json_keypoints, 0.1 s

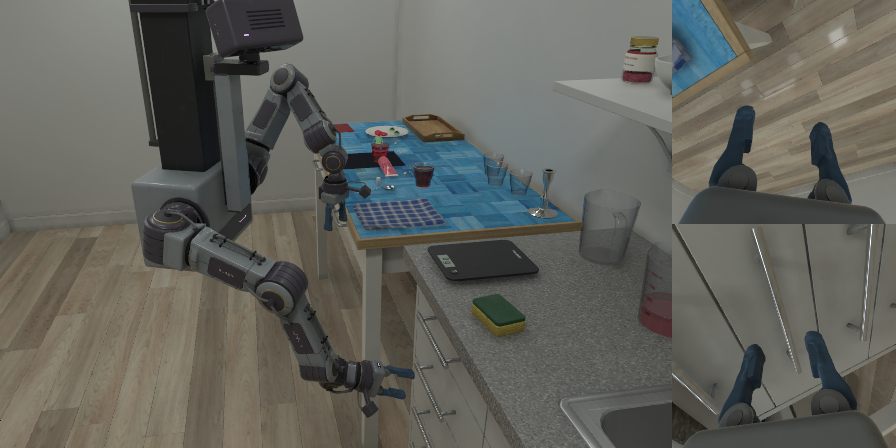R 526 -112 674, 87 36 -34, -31 -13 -94, 43. L 289 220 921, 0 0 -100, -35 -94 0, 58. Base. Camera 622 -1148 1546, -22 89 -41, 97 23 -1
{"right": {"points": [421.3, -154.7, 715.0, 535.6, -107.6, 704.0, 515.8, -115.7, 644.8]}, "left": {"points": [288.6, 219.9, 1041.0, 275.2, 183.5, 920.9, 302.2, 257.0, 921.1]}, "base": [0.0, 0.0, 0.000]}

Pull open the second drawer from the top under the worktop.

{"right": {"points": [451.8, -143.1, 701.5, 565.9, -96.4, 689.6, 546.6, -104.4, 631.9]}, "left": {"points": [288.7, 220.2, 1041.0, 275.3, 183.7, 920.9, 302.3, 257.2, 921.1]}, "base": [0.0, 0.2, 0.000]}
